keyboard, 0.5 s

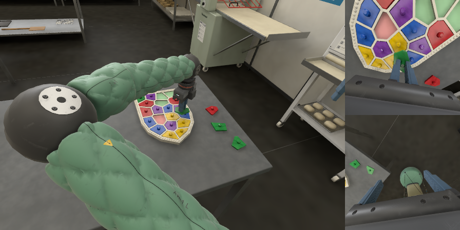R 598 308 428, 0 100 0, 96 0 -28, 110. L 86 537 606, 0 100 0, 58 0 82, 13. Base. Camera 615, 5 69 72, 100 -8 0

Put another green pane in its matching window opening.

L> a71 f10 w77 q8 x4
